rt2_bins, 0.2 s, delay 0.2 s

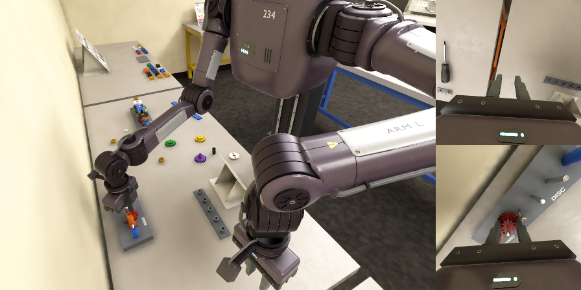R 555 -100 43, -1 0 -100, -79 -61 1, 33. L 430 344 211, 0 0 -100, 0 -100 0, 28. Base. Camera 630 475 699, -49 -63 -60, -79 61 0

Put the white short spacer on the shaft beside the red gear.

0 128 128 130 128 128 128 154 128 128 128 128 128 128 190 128 128 128
